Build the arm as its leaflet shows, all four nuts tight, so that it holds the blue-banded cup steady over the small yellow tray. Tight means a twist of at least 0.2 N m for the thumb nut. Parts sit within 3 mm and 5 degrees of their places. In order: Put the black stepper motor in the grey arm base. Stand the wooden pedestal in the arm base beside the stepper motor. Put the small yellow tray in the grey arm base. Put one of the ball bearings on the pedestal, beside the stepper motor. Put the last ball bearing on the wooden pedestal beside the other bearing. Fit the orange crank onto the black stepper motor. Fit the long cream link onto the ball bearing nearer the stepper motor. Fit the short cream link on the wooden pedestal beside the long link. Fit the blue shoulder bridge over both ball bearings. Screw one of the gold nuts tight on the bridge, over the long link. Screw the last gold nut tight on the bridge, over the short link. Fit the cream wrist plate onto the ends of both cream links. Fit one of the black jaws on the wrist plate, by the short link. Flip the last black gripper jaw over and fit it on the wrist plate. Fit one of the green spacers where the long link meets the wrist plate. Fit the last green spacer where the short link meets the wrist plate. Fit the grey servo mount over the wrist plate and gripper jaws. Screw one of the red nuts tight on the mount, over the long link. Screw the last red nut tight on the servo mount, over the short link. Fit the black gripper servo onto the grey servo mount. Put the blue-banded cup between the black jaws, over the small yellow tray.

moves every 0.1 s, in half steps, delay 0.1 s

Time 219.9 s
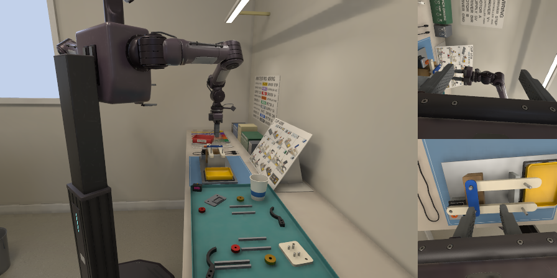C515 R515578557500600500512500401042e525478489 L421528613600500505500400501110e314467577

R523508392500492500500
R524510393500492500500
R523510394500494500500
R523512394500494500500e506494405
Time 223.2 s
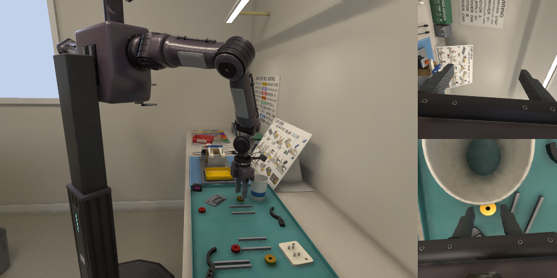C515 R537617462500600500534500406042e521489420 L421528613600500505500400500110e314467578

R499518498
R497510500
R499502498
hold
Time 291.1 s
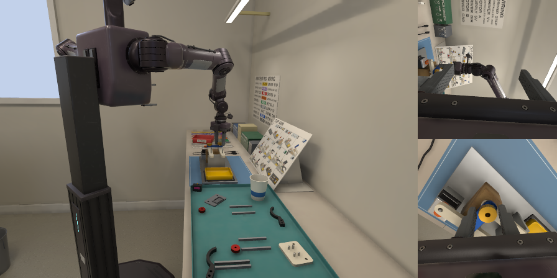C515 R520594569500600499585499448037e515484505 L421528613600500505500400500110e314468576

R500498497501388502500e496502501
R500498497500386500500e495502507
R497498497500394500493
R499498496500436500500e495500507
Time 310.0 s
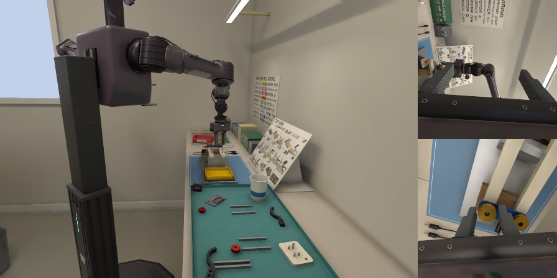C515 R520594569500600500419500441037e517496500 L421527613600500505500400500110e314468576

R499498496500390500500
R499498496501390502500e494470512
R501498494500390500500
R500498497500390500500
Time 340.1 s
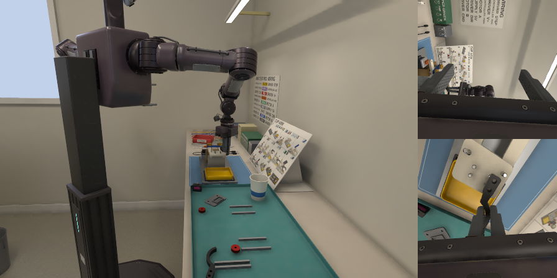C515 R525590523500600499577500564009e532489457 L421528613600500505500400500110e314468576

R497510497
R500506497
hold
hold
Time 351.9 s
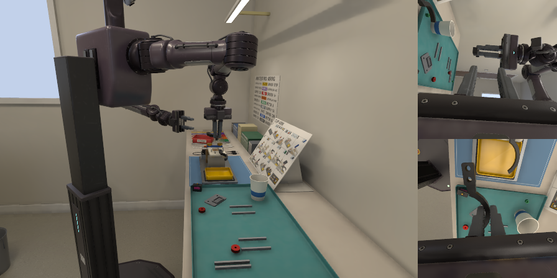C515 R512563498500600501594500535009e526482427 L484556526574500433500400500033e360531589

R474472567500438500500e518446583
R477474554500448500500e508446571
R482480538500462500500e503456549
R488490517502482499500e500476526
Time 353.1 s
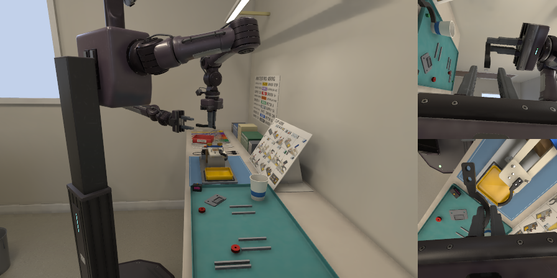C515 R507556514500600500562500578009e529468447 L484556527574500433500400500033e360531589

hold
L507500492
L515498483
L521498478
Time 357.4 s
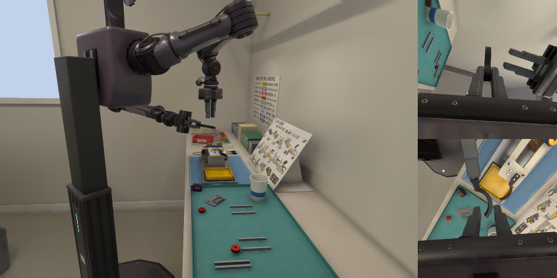C515 R504545513500600500576500565022e526457445 L492555519575500433527409530012e367539584

R474500490500546500500 L500500500424500569500
R473500489500546500500 L497498500423500570500
R474498490500544500500 L497498500424500569500
R474498490500540500500 L497498500423502567500
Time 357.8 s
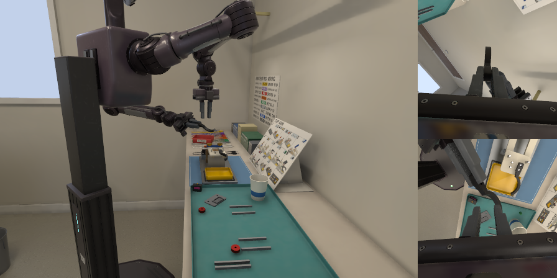C515 R499545511500600500592500540022e526457445 L492555519575500434559455567012e366542579

R481500492500530500500 L497498500422502568500
R490500498500514500500 L497498500423500570500
L499498498424500569500
R497498500500500500500 L497500500423500567500
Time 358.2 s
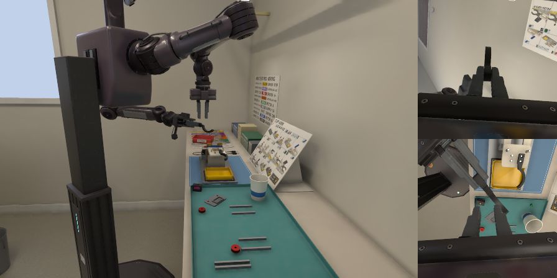C515 R496545510500600500597500523022e526458446 L492555519575500434563532571012e365546573

L497498500423500567500e502516478
L497498500424502569500
L497498500424502569500
L497500500423500570500
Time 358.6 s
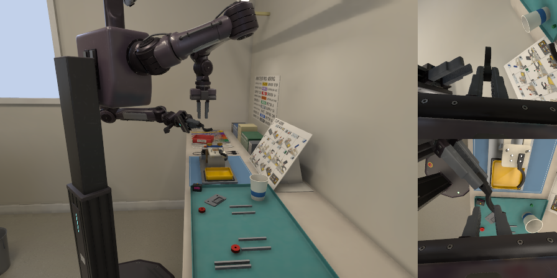C515 R497545510500600500597500523022e526458445 L492555519574500433530589534012e365550567

L497498497440500553500
L496498498472500525500
L497500500
hold
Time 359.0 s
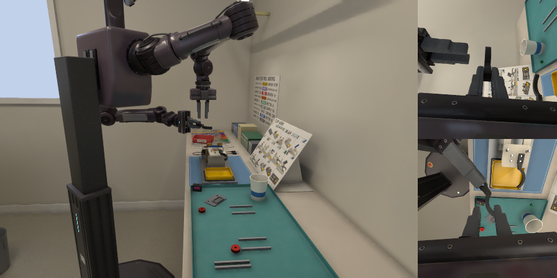C515 R497545510500600500597500523022e526458445 L492555519575500433499600500012e365552562

hold
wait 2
R494498499
hold
hold
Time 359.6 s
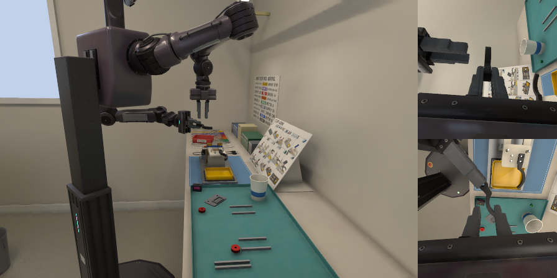C515 R496545510500600500597500523022e526458446 L493555519575500433500600500012e365552562

hold
R496514498
R497532497e504506512
R500540497500502500500 L497498500
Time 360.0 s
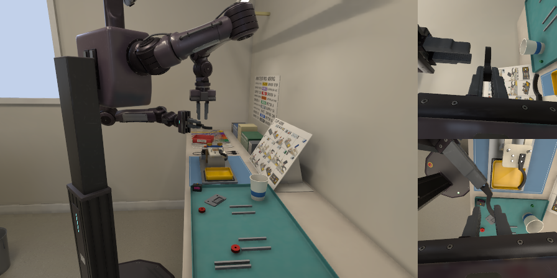C515 R496548510500600500597500523022e526458446 L492555519575500433500600500012e365552562

R499538498
R497532497500502500500
R496522498
R497510500
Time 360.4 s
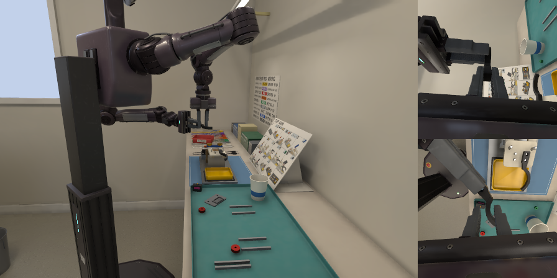C515 R497556509500600500598500521022e528461448 L493555519575500433500600500012e365552562

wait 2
R496498498500500500493
hold
R497498500
hold
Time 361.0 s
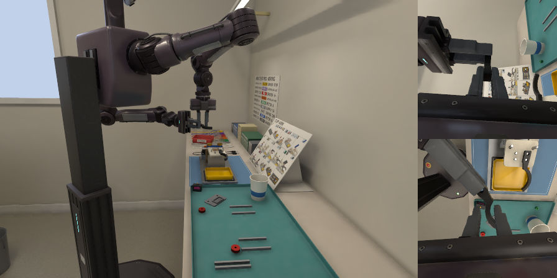C515 R497556509500600500598500521022e528461449 L492555519575500433500600500012e365552562

hold
R497498500500500500495
hold
R496500498500500500497
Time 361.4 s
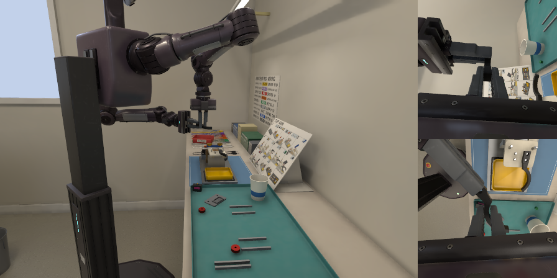C515 R497556510500600500598500521010e528461449 L492555519574500433500600500012e365552562

hold
R496498498500500500497
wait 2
L498498501499498498512
hold
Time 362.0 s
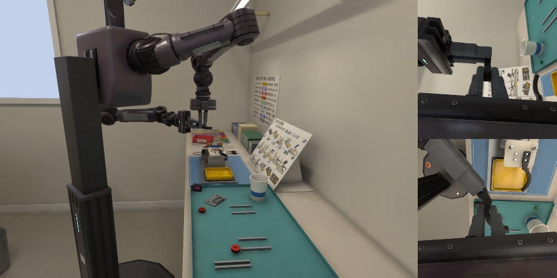C515 R497556509500600500598500522009e528462448 L492555519574500433500600500012e365552562

hold
hold
R497500500 L496500498500498500500
hold
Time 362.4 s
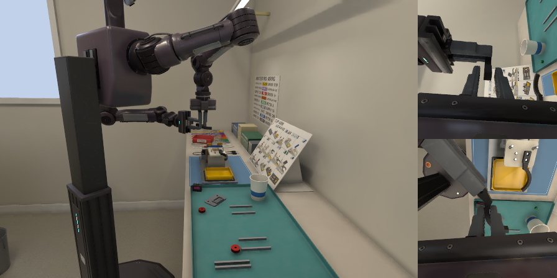C515 R496556509500600500598500522009e528461448 L493555519574500433500600500024e365552562

L494498502
L483498511
L472500523
L463500530
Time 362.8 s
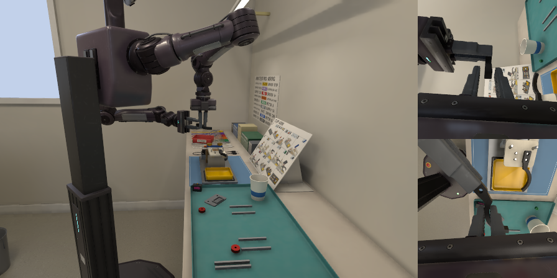C515 R497557509500600500598500522009e528462448 L491555521575500433500600500024e364552562

L458498531
L467498526
R497498500 L480498514
L491500505
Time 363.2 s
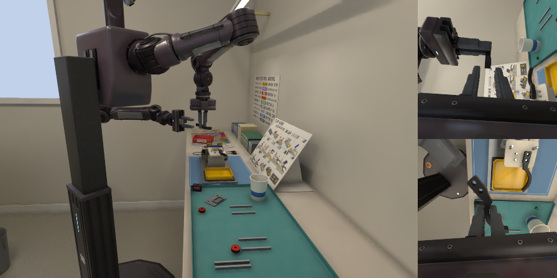C515 R496556510500600500598500522009e528462448 L483555527575500434500600500024e356549565

hold
hold
hold
R501516507500514500500 L477496519501498502500
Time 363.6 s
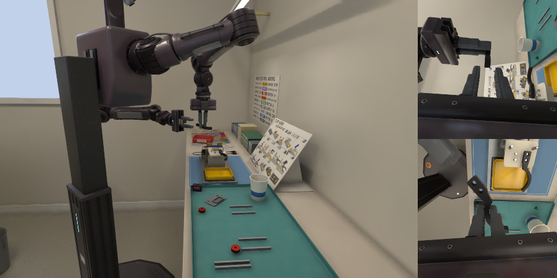C515 R497557510500600500598500522009e528462448 L483555527575500433500600500024e356549565

R505534516500530500500 L454496542
R508542519499536498500 L444494558504494505500
R508542519500536497500 L445490562505488509500
R508542519502536499500e504514530 L454486555506486511500
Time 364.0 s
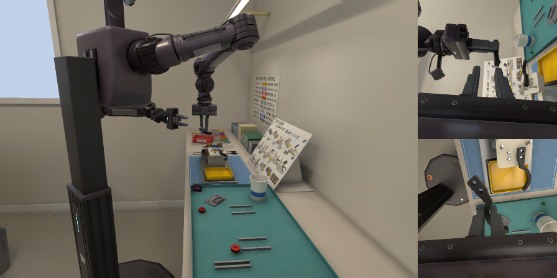C515 R498564513500600499600500500009e529464453 L474554537577504436497600502024e348545567

R508542517500536500500 L464486545506486511500
R511542517500536500500 L472486538505486509500
R511544520502536499500e508536522 L478488536505486509500
R511546520502536499500e508546519 L481488534505486509500e469474507
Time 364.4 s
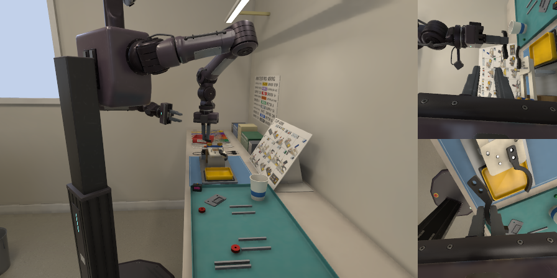C515 R501574517500600499596500473009e530468460 L467552547583513445488599505024e336538568

R508548517500534500500 L482486532503484507500e471472505
R507550512500526500500 L481486531503484507500
R505546509502518499500 L480486529503484507500
R501528502 L481486531504484505500
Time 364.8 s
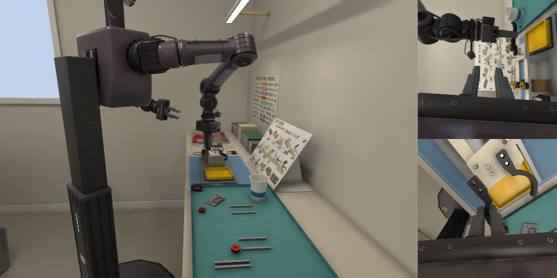C515 R503585521500600499588500452009e531477464 L463549555588520456481598506024e329532569

L481486531504484505500
L481486531504484505500
L481486531503482503500
L482486532503482503500
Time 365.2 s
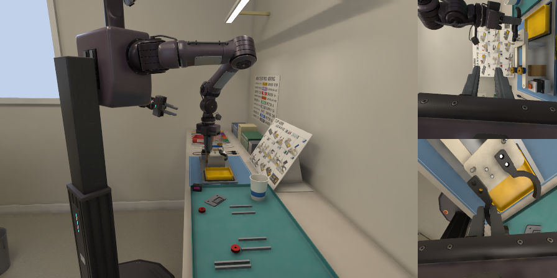C515 R503587521500600500587500450009e531479465 L459546562591525468476597506024e322526568

L482486532503482503500
L480486532503482503500
L480486532501482502500
L481484531503484500500
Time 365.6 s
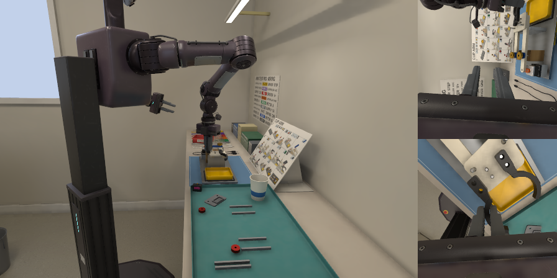C515 R503587521500600500587500450009e531479465 L455543569594527481473596504024e316521564

L481484531503484500500
L480484532503482500500
L480484532503482497500
L481484531503482497500
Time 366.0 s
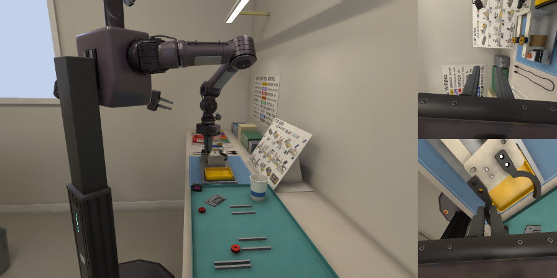C515 R503587521500600500587500450009e531479465 L451540577596528493473596503024e312519559

L481484531502482499500
L481484531502482496500
L480484532502482496500
L480482532502484493500
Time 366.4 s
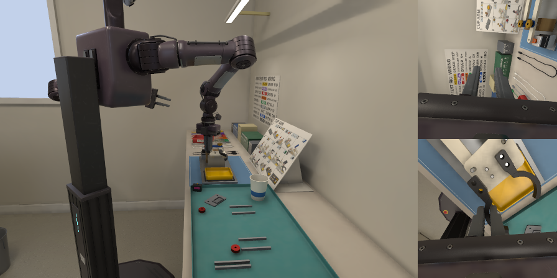C515 R503587521500600500587500450009e531479465 L447537584596525507475597501024e310520551

L481482531502484493500e496502475
L481484531502482493500
L480482532502484493500
L480482532502484493500
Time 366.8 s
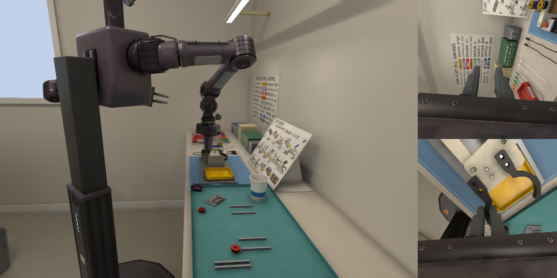C515 R503587521500600500587500450009e531479465 L443533592596520520479598499024e308520544

L480482532501484492500
L480482529502484490500
L480482529502484490500
L480482529502486490500
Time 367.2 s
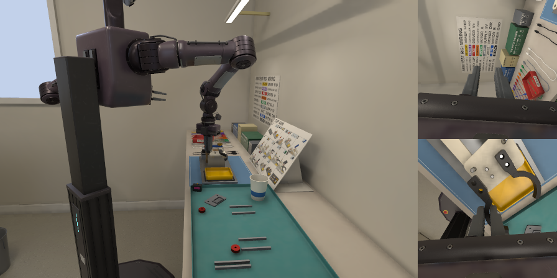C515 R503587521500600500587500450009e531479465 L438529600594513532487599498024e309523536

L478480530503486487500
L478480530503486487500
L478482530503486487500e507510487
L480484526502488490500
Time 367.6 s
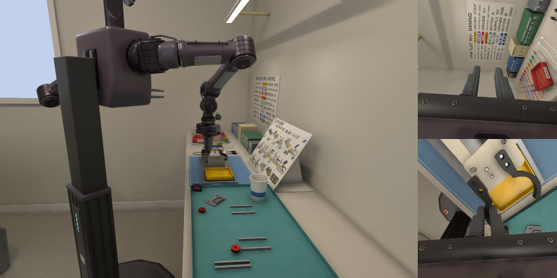C515 R503587521500600500587500450009e531479465 L434525606591505541495600499024e310525531

L484486521502490490500
L490490513
hold
hold
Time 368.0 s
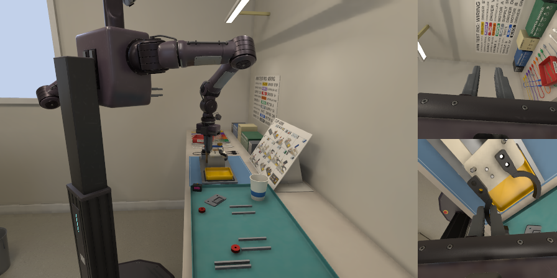C515 R503587521500600500587500450009e531479465 L431523611589500546500600500024e311526529

hold
hold
L499498496
R500498497 L501500494
L501500494
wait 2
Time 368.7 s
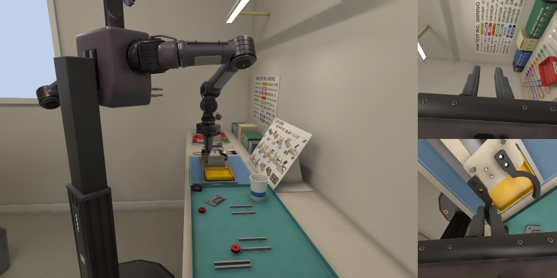C515 R503587521500600500587500450009e531479465 L432523610589500546500600500024e311527529

hold
R514508499
R528516500501498502500
R527520501
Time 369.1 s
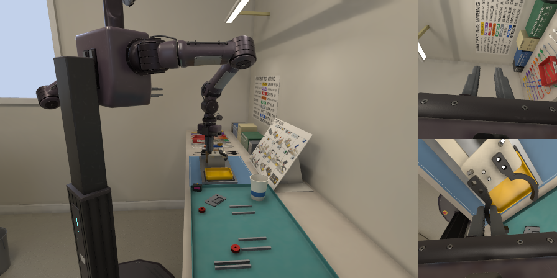C515 R505588521500600500587500450009e531479465 L431523610589500546500600500024e311527529

R520518499502498499500e500516500 L500498497
R510514500e502522496
R502510499e503520497
R499506498500500500500e503510500
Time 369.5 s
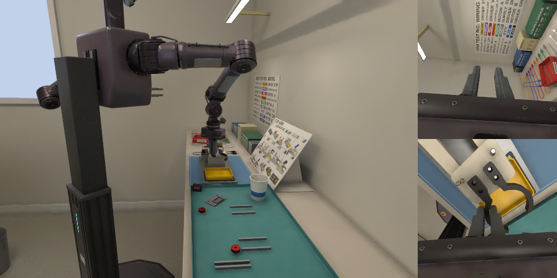C515 R509592522500600500587500451009e532483463 L432523610589500546500600500024e311526529

hold
hold
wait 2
R499502498
R499508498
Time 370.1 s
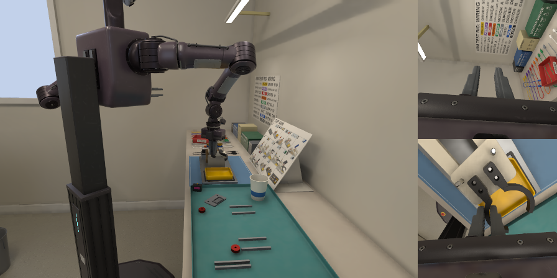C515 R509593522500600500587500451009e532484463 L432523610589500546500600500024e311527529

R497508497
R497504497
R499502498
hold
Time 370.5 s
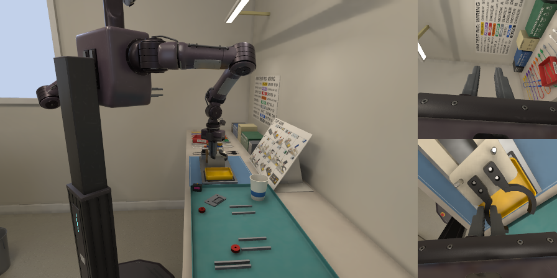C515 R509594522500600500587500451009e531484464 L432523610589500546500600500024e311527529

hold
R500500497500500500506
hold
hold
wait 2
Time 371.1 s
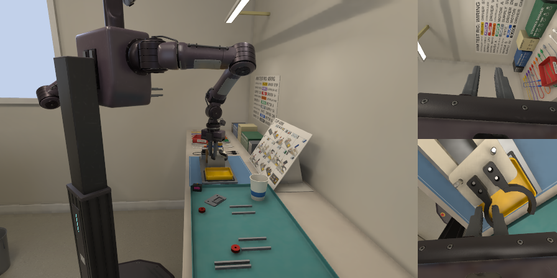C515 R509594522500600500587500451015e531485464 L432523610589500546500600500024e311527529

hold
R499482498
R498464494500502500512
R498454476500510500500
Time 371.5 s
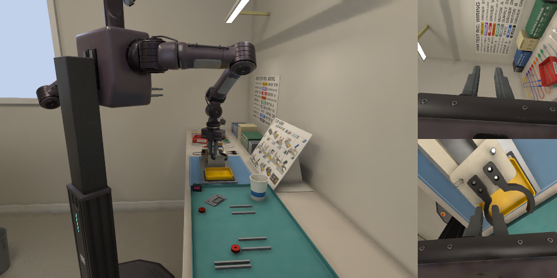C515 R509592522500600500587500451015e532484463 L432523610589500546500600500024e311527529

R501458453500520500500
R504478425500532500500
R504498407500540500500
R502508398500544500500
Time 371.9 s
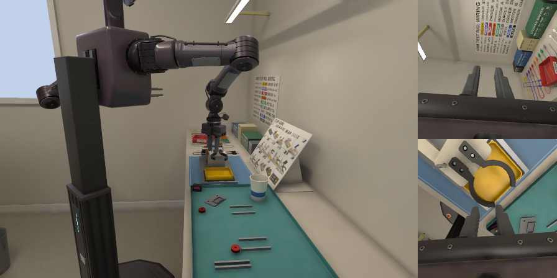C515 R510586507500600500574500433027e531482445 L431523610589500546500600500024e311526529

R502512398500546500500
R502512401498544501500
R502510401498544501500
R504510399500544500500
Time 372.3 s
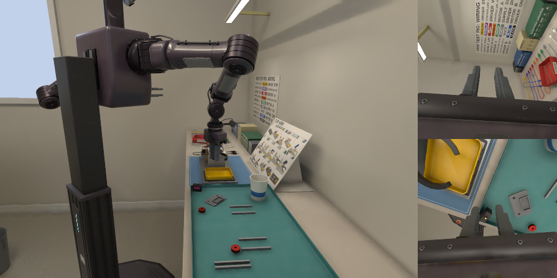C515 R511588485500600500547500412027e522485420 L432523610589500546500600500024e312527529

R502512401500544500500
R502512401500544500500
R502512401499544498500
R502514401499544498500
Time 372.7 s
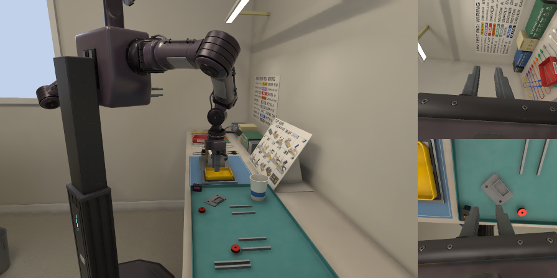C515 R512591466500600501519501402027e508487403 L432523610589500546500600500024e312527529

R503514402500544500500
R503514402500544500500
R502516401500544500500e410490462
R502518401500544500500e415494468
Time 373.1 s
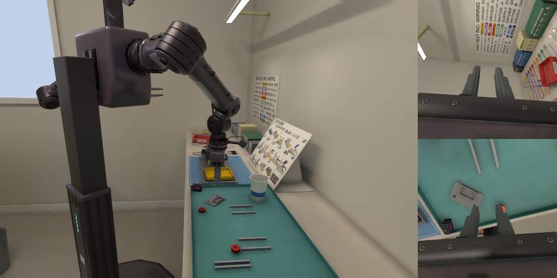C515 R513594444500600501485501401027e487485389 L432523610589500546500600500024e312527530

R502518401498544501500e428496478
R502518401497544500500e440494487
R503518402499544498500
R503520402500544500500e471480495
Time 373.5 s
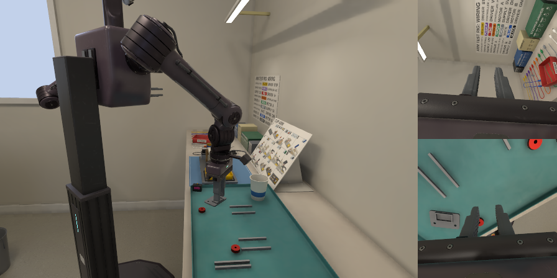C515 R514598422500600500453500412027e471484384 L432523610589500546500600500024e312526529

R503520402500544500500e480480498
R502520401500544500500e480498498
R503520402499544498500e476512496
R503522402499544498500e482518497
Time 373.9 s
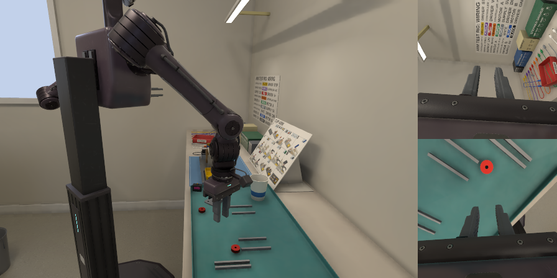C515 R515603400499600500426500433027e465481383 L432523610589500546500600500024e312527530

R503524402500544500500e493520501
R503522402500544500500e497526500
R503520402497544500500e498528501
R502522403497544500500
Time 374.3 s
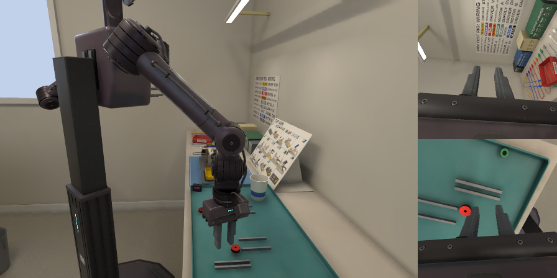C515 R516608379500600501408500461027e463486382 L432523610589500546500600500024e312527530

R501522409500542500500
R503522428500532500500
R502518452499520498500e509532505
R500510477499510498500e500524503
